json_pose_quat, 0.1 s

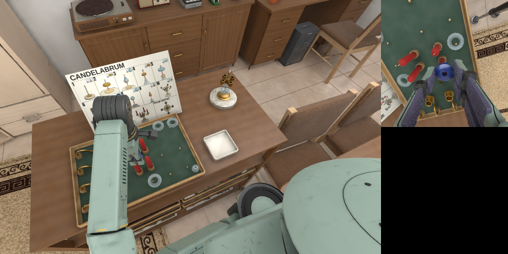R 519 281 179, 0 0 -100, -97 22 0, 30. Base. Camera 211 206 763, 52 -19 -83, -32 -95 2
{"arm": {"position": [0.519, 0.281, 0.179], "rotation": [0.002, -0.624, 0.782, 0.001], "gripper": 0.030}, "base": [0.000, 0.000, 0.000]}

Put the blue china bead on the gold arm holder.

{"arm": {"position": [0.547, 0.233, 0.190], "rotation": [0.000, -0.653, 0.757, 0.000], "gripper": 0.026}}
